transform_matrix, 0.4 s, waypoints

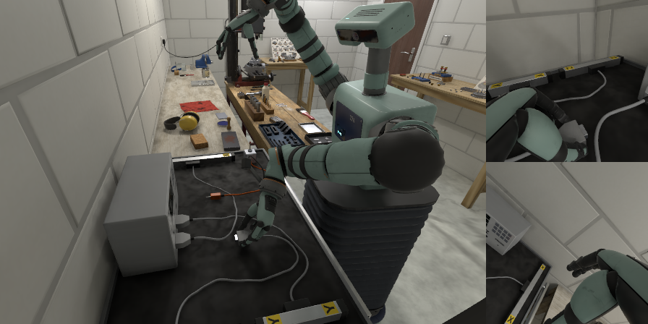R 467 -8 365, 0 0 -100, 100 0 0, 81, tips 13 -10 103, 18 89 104, 3 89 105. L 483 339 27, 62 8 -78, 13 -99 0, 16, tips 12 -18 105, 12 -57 106, 6 -37 53. Base. Camera 519 741 468, -8 -86 -51, -100 8 1
right matrix: -0.001 1.000 -0.003 0.467 1.000 0.001 -0.001 -0.008 -0.001 -0.003 -1.000 0.365; gripper: 0.081; thumb: 0.013 -0.010 0.103; index: 0.018 0.089 0.104; middle: 0.003 0.089 0.105
left matrix: 0.771 0.131 0.623 0.483 0.103 -0.991 0.080 0.339 0.628 0.003 -0.778 0.027; gripper: 0.016; thumb: 0.012 -0.018 0.105; index: 0.012 -0.057 0.106; middle: 0.006 -0.037 0.053
base: 0.000 0.000 0.000

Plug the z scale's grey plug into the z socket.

right matrix: -0.001 1.000 -0.002 0.468 1.000 0.001 0.000 -0.008 0.000 -0.002 -1.000 0.365
left matrix: 0.779 0.134 0.612 0.482 0.105 -0.991 0.082 0.338 0.618 0.000 -0.786 0.033; gripper: 0.001; thumb: 0.014 -0.039 0.099; index: 0.016 -0.035 0.099; middle: 0.006 -0.038 0.053
base: 0.001 0.000 0.000
